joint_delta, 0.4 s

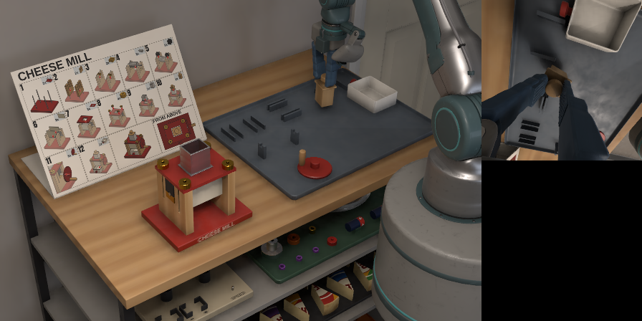R joints 14 45 92 0 42 -106, 617 -144 96, 1 0 -100, -100 -4 -1, 26. Torso joints 269. Base. Camera -759 1073 1165, 67 -46 -59, -56 -83 1

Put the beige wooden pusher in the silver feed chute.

R457421544498540616474 B500500500
